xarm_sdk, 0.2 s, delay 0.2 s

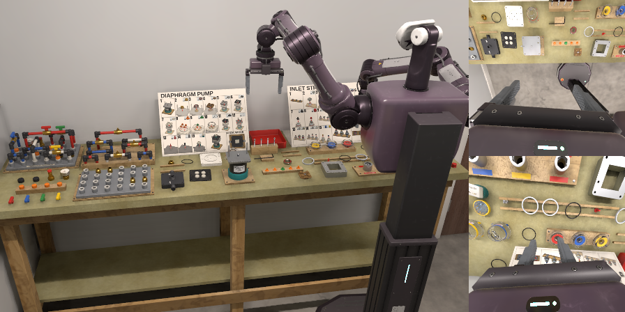R 579 -35 152, 0 1 -100, -27 96 0, 42. L 313 462 429, 0 0 -100, 0 -100 0, 110. Base. Camera -1338 671 1064, 87 -5 -49, -6 -100 0
right.set_servo_cartesian([579.1, -35.0, 152.2, 179.7, 0.3, -164.5])
right.set_gripper_position(327)
left.set_servo_cartesian([313.3, 462.5, 429.2, -179.9, 0.1, 0.0])
left.set_gripper_position(850)
base.move(0.0, 0.0, 0.0)

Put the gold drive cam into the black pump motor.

right.set_servo_cartesian([579.5, -31.2, 152.1, 180.0, 0.2, -164.4])
left.set_servo_cartesian([313.8, 466.8, 428.0, -180.1, 0.1, 0.0])
base.move(1.1, 74.7, 2.3)
